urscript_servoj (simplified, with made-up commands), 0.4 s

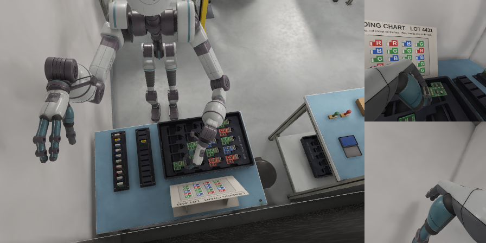R joints 107 13 -13 77 13 -71 10, 930 -234 904, 81 0 -59, 59 -1 81, 119, tips 21 -14 152, 30 130 154, 6 130 154. L joints 44 30 -20 95 47 -58 39, 800 167 100, 8 -60 -80, -99 -11 -1, 14, tips 21 -35 153, 23 -82 154, 9 -56 78. Torso joints 509. Base. Camera 1155 101 1582, -40 3 -92, 5 100 2
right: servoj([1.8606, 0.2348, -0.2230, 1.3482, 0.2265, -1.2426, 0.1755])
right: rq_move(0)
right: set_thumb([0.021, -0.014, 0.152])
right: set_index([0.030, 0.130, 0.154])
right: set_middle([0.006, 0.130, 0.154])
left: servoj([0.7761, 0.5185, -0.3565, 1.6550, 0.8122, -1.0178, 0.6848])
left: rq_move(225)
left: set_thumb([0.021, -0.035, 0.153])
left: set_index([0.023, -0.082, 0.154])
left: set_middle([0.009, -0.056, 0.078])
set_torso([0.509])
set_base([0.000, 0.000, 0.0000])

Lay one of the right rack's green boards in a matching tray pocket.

right: set_middle([0.006, 0.130, 0.155])
left: servoj([0.7756, 0.5144, -0.3631, 1.6560, 0.7810, -1.0257, 0.7037])
left: rq_move(255)
left: set_thumb([0.022, -0.042, 0.151])
left: set_index([0.024, -0.075, 0.153])
left: set_middle([0.009, -0.056, 0.079])
set_base([0.000, 0.000, 0.0002])
